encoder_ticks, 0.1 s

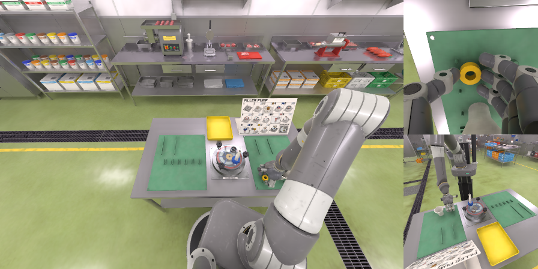R joints 4 44 -7 126 32 12 -66, 466 -70 32, 3 1 -100, 94 35 3, 33, tips 0 -29 175, 30 22 177, 0 27 178, -30 22 177. Torso joints 905. Base. Camera 8 187 911, 55 25 -80, 41 -91 0
2092,2547,1969,3484,2410,2182,1294,33,0,-29,175,30,22,177,0,27,178,-30,22,177,905,0,0,2048

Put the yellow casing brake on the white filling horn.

2081,2527,1957,3492,2400,2198,1297,18,0,-25,174,30,21,177,0,19,176,-30,21,177,906,0,0,2048
